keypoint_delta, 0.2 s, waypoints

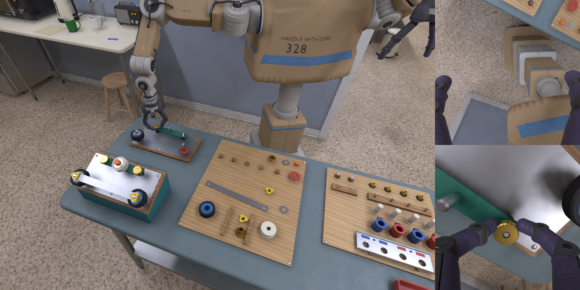R -282 723 831, 0 100 -2, -97 -1 -24, 20, tips 0 -19 144, 0 18 146. L 574 312 702, 0 100 0, -99 0 -12, 126, tips 0 75 146, 0 -74 147. Base. Camera 1653, 0 71 70, 100 0 0

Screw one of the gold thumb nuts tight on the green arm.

R499501507485499498516500509t500521491i500465481 L500500501500500500500500500 B500500499
